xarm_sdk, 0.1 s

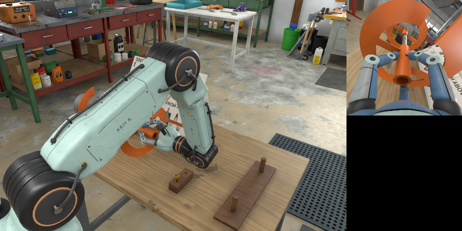R 410 209 137, -11 99 -6, 99 11 1, 22, tips 0 -20 145, 14 9 144, -18 10 146. Base. Camera -154 -451 694, 64 59 -49, 68 -73 2
arm.set_servo_cartesian([410.3, 209.2, 137.3, 166.5, -86.4, 109.7])
arm.set_gripper_position(132)
arm.move_thumb(0.0, -19.6, 144.8)
arm.move_index(14.2, 8.7, 144.3)
arm.move_middle(-18.0, 10.4, 146.0)
base.move(0.0, 0.0, 0.0)

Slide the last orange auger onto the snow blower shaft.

arm.set_servo_cartesian([409.2, 214.5, 139.3, 166.1, -86.5, 110.2])
arm.set_gripper_position(45)
arm.move_thumb(-2.0, 4.4, 130.8)
arm.move_index(-10.8, -7.3, 126.3)
arm.move_middle(16.9, -7.8, 119.1)
base.move(-0.1, 0.2, 0.0)
